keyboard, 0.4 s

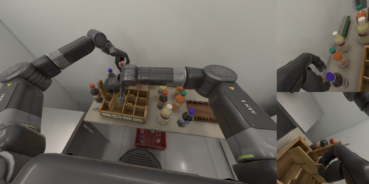R -143 421 353, -3 94 34, -99 -8 15, 0, tips 15 38 123, 24 52 125, 6 52 125, -10 43 56, -22 42 51. L -102 366 523, 0 100 1, -77 1 -64, 34, tips 15 -22 124, 23 -71 125, 7 -71 125, -10 -40 66, -21 -39 60. Head 7 50. Camera 1486, 0 77 64, 100 0 0

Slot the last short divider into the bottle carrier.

R> a1 f9
